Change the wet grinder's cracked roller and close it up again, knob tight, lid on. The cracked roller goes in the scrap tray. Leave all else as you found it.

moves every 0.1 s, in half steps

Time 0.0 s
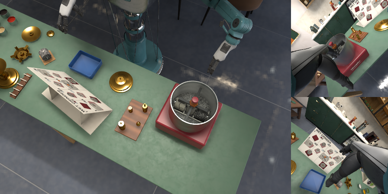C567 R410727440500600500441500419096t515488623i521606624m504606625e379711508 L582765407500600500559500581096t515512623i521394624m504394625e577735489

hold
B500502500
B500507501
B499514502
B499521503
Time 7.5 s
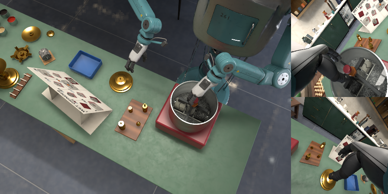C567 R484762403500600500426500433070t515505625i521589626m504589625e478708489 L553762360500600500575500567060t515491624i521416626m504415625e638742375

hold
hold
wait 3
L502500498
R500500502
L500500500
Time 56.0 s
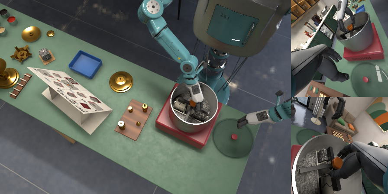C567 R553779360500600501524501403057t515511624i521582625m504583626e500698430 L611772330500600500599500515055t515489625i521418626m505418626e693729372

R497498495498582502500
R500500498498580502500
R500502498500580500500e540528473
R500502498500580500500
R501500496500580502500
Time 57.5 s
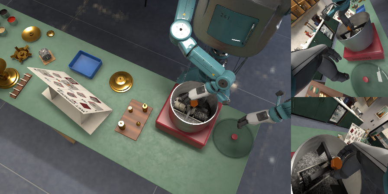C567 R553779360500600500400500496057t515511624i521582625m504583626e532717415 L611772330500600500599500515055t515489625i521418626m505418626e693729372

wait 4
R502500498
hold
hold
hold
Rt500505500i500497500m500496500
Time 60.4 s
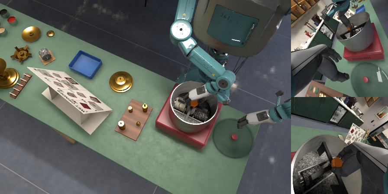C567 R553780359500600500400500494032t516523624i520570625m503569626e532717415 L611772330500600500599500515055t515489625i521418626m505418626e693729372

R500500500500478500500
R500500500500472500500
R500500500500466500500
R500498500500462500500
R500498500500462500500e468484508
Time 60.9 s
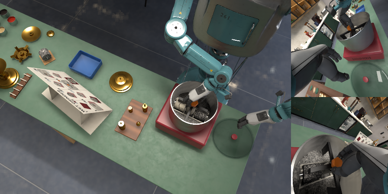C567 R553780359500600500405500468032t516522624i520570625m503569626e526716417 L611772330500600500599500515055t515489625i521418626m505418626e693729372

R500498500500462500500
R500498500500462500500t500527492
R500498500500462500500
R500498500500460500500
R500498500500460500500
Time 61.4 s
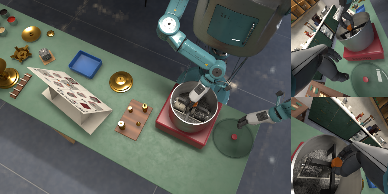C567 R553780359500600500422500437032t516522624i520569625m503569626e518713420 L611772330500600500599500515055t515489625i521418626m505418626e693729372

R500498500500462500500e469482512
R500498500500462500500t500527492i500483495
R500498500500462500500
R500498500500462500500t500529491i500482495
R500496502500462500500t500527492i500483495
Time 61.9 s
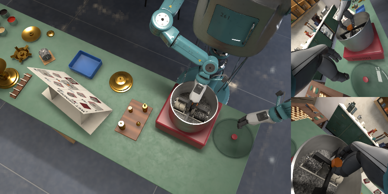C567 R553779359500600500448500415032t515522624i521569625m503569626e510710423 L611772330500600500599500515055t515489625i521418626m505418626e693729372

R500496502500460500500
R500496500500460500500t501529491i499482495m501488496e473482515
R500496500500462498500t501532489i499480493m501487495
R500496500500462498500t502536487i498478492m501486495
R500496502498462500500t502537486i498476492m501485495
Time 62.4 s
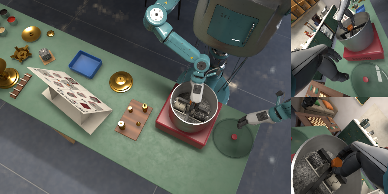C567 R553779359500600501481500402032t514522624i522569625m504569626e504707427 L611772330500600500599500515055t515489625i521418626m505418626e693729372

R500496502498462500500t503537486m501485494
R500496502500462500500e484478509
R500496502500462500500
R500496502500460500500
R500496502500460500500
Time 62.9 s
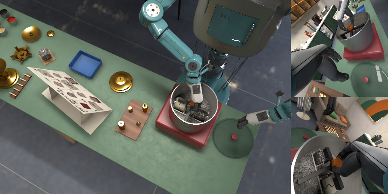C567 R553779360500600500515500401032t514523624i520569625m504569626e500703430 L611772329500600500599500515055t515489625i521418626m505418626e693729372

R500496502502462500500
R500496502502462500500
R500496502500462500500e506464491
R500496502500462498500
R500496502500462500500e510470490
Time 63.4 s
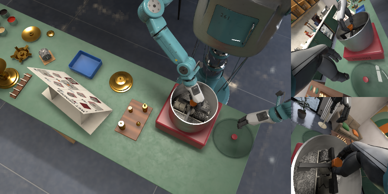C567 R553779360500600500548500412032t514523624i520569625m504569626e501695429 L611772329500600500599500515055t515489625i521418626m505418626e693729372

R500494502500462500500e500498500
R500494502500462500500
R500494502502460500500
R500494502502460500500
R498494502500460500500
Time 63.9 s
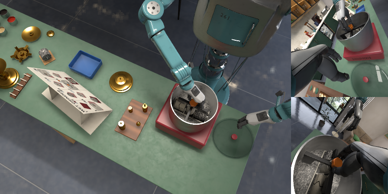C567 R553779360500600500575500434032t514523624i520569625m504569626e500701430 L611772329500600500599500515055t515489625i521418626m505418626e693729372

R498494502500460500500
R498494502500460500500
R498494502500462500500
R498494502500462500500
R500494502500460502500
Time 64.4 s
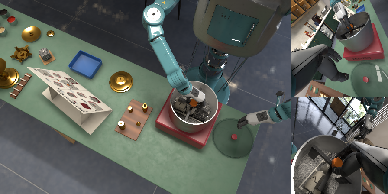C567 R553779360500600500593500463032t514523624i520569626m504569626e503709429 L611772329500600500599500515055t515489625i521418626m505418626e693729372

R500494502500460502500
R500494502500460500500e531502478
R500494502500462500500
R500494500500466502500t505536486i500476491
R500494500500474502500
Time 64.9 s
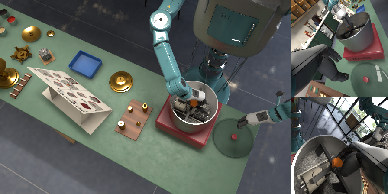C567 R553779360500600500600500496032t514523624i521569625m504569626e511711423 L611772329500600500599500515055t515489625i521418626m505418626e693729372

R500494502500484500500
R500494502500492500500
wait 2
Rt503527492i498483495m500489496
Rt501508499i499495499m500497499
Rt500499500i500501500m500501500
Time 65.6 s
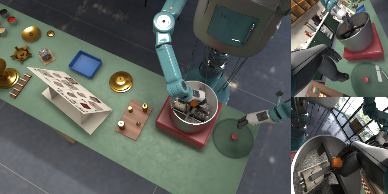C567 R553779360500600500600500504033t514522624i521569626m504570626e514712422 L611772329500600500599500515055t515489625i521418626m505418626e693729372

Rt500499500i501501500m500501500
Rt500499500i501502500m500502500
Rt500498500i500502500m500502500
Rt501495499i500506499m500506499
Rt501491499i499510499m500510499
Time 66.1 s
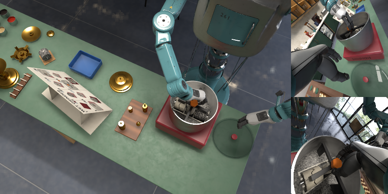C567 R553778360500600500600500504040t514519624i522573625m504574626e514711422 L611772330500600500599500515055t515489625i521418626m505418626e693729372

Rt501492500i499509500
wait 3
Rt500501500
hold
hold
R500500500500510500500
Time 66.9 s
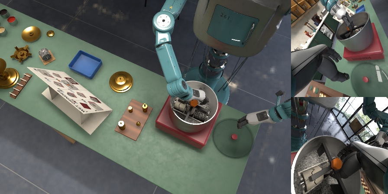C567 R553778360500600500600500504056t515511624i521582625m504582625e514711422 L611772330500600500599500515055t515489625i521418626m505418626e693729372

R502500500500524500500
R500500500500538500500
R500500500500548500500e456486528
R500500500500562500500
R500500500500572500500
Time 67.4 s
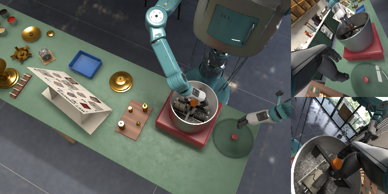C567 R553779360499600500595501468056t515511624i521582625m504582625e505709427 L611772330500600500599500515055t515489625i521418626m505418626e693729372

R500498500498572498500e466450518
R500498498498566498500
R500500498500558500500e507418485
R502500500500550500500e518426479
R502500500500546498500e510460490
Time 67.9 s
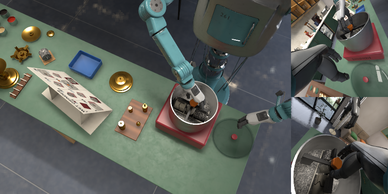C567 R553779360499600500564501423056t515511624i521582625m504582625e502692427 L611772330500600500599500515055t515489625i521418626m505418626e693729372

R504500503500544498500e490510508
R502500500502554498500e482552517
R499500496500570500500
R497500495498578500500
R499498496498580502500
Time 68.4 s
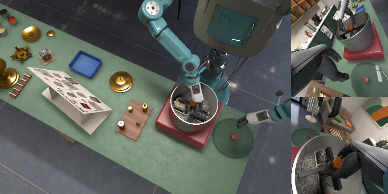C567 R553779360500600501516501401056t515511624i521582625m504582625e500702430 L611772330500600500599500515055t515489625i521418626m505418626e693729372

R501500496498582502500e531532480
R501500496500582500500
R500502498500580500500
R498502500500580502500
R498502500500580502500e560522467
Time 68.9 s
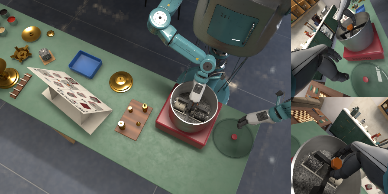C567 R553779359500600500447500415056t515511624i521582625m504582625e510710424 L611772330500600500599500515055t515489625i521418626m505418626e693729372

R500502500502580500500
R502500498502580500500
R500502500502578500500
R500502500500570502500e561514479
R500502502500560502500
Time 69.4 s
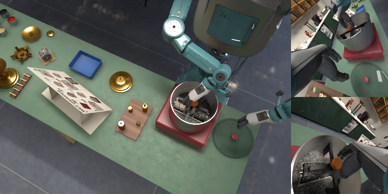C567 R553779359500600500405500469056t515511624i521582625m504582625e526715417 L611772330500600500599500515055t515489625i521418626m505418626e693729372

R500500500500548502500
R498502500500534500500
R498500500500520500500
hold
hold
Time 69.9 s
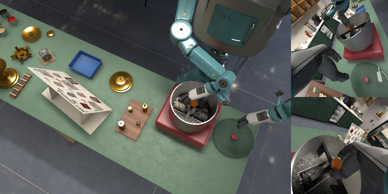C567 R553779359500600500400500496056t515511624i521582625m504582625e533717415 L611772330500600500599500515055t515489625i521418626m505418626e693729372

Rt500501500i500499500m500499500
Rt500505500i500495500m500495500
hold
Rt500505500i500495500m500495500
Rt500504500i500495500m500495500
Rt500504500i500495500m500495500
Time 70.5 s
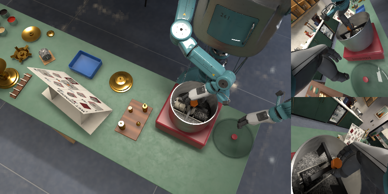C567 R553779359500600500400500496044t515517624i521576626m504576625e533717415 L611772330500600500599500515055t515489625i521418626m505418626e693729372

Rt500504500i500495500m500495500
Rt500504500i500495500m500495500
Rt500499500i500495500m500495500
Ri500495500m500495500
Rt500502500i500498500m500499500
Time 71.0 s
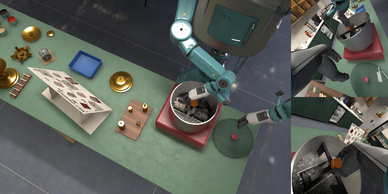C567 R552779359500600500400500496036t515518625i521569626m504569626e533717415 L611772330500600500599500515055t515489625i521418626m505418626e693729372

Rt501519496i500490497m501496498
Rt503533491i499482494m501492497
Rt504539486i499477491m501488495
R500500500t503537487
R500500500t503537486i499475491m500486495
hold
Ri498476491
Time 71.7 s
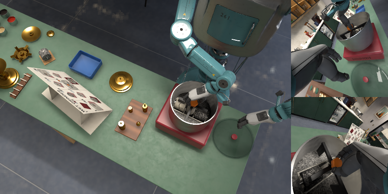C567 R553779359500600500400500496031t516522624i521568625m504568625e533717415 L611772330500600500599500515055t515489625i521418626m505418626e693729372

hold
hold
R500500500500496500500
R502500500500490500500
R502500500500482500500
R502500500500476500500
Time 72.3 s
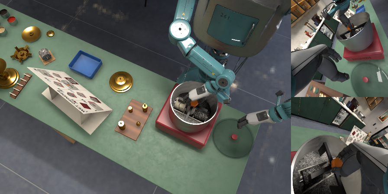C567 R553779359500600500401500487031t516522624i520568625m503568625e531717416 L611772330500600500599500515055t515489625i521418626m505418626e693729372

R502500500500470500500
R502500500500464500500
R502500500500460500500e466486508
R502500502500460500500
R502500502500462500500
